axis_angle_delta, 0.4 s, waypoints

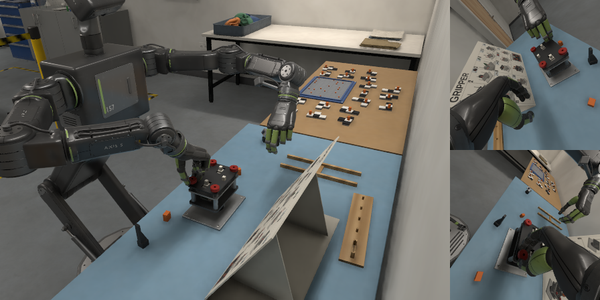R 454 -113 133, 0 -1 -100, 17 99 -1, 17, tips 14 31 124, 24 63 125, 6 64 125, -10 40 63, -21 39 56. L 608 121 162, 1 0 -100, -10 99 0, 29, tips 15 -25 124, 23 -69 125, 7 -70 126, -10 -40 66, -22 -39 60. Base. Camera 930 -748 673, -43 75 -50, 87 49 -2

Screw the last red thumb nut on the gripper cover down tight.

right position: -0.1 0.1 0.0; rotation: 0.02 0.00 -1.00 35.8; gripper: 0.2; thumb: 0.2 1.4 -0.4; index: -0.1 -0.7 -0.2; middle: 0.0 -0.7 -0.2; ring: 0.0 0.0 -0.5; little: 0.0 0.1 -0.4
left position: 0.0 0.0 0.0; gripper: 2.9; thumb: 0.0 0.0 0.0; index: 0.0 0.0 0.0; middle: 0.0 -0.1 0.0; ring: 0.0 0.0 -0.1; little: 0.0 0.0 0.0
